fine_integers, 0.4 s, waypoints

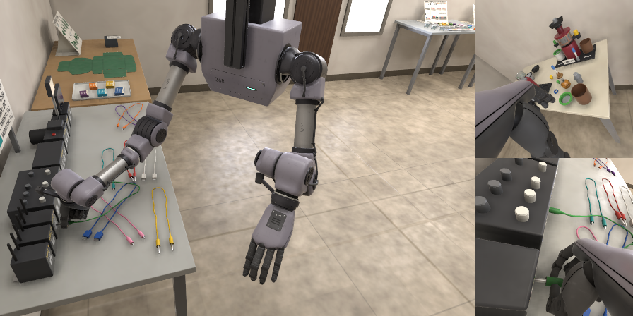R 575 -364 27, 44 -2 -90, -80 -47 -38, 1, tips 14 34 107, 22 55 108, 5 45 62, -12 43 56, -28 40 51. L 520 323 262, 0 0 -100, -100 0 0, 96, tips 15 12 123, 26 -106 124, 5 -106 125, -16 -106 122, -40 -102 103. Base. Camera 1013 480 897, -74 -36 -57, -48 88 6
57462,-36357,2686,-24480,14843,-5842,54,1386,3427,10668,2161,5486,10809,500,4475,6231,-1177,4276,5571,-2776,4023,5102,52009,32292,26173,22217,-22210,-29,9600,1515,1203,12308,2593,-10552,12440,500,-10631,12527,-1612,-10634,12169,-3974,-10210,10314,0,0,0

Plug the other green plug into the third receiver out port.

57573,-36564,2887,-24482,14798,-5906,0,1993,5164,9835,2061,3918,9803,500,4467,6229,-1159,4244,5622,-2742,3979,5080,52167,32147,26210,22220,-22204,-3,9600,1500,1198,12309,2592,-10543,12443,500,-10620,12530,-1612,-10633,12168,-3973,-10203,10318,-8,-29,-5
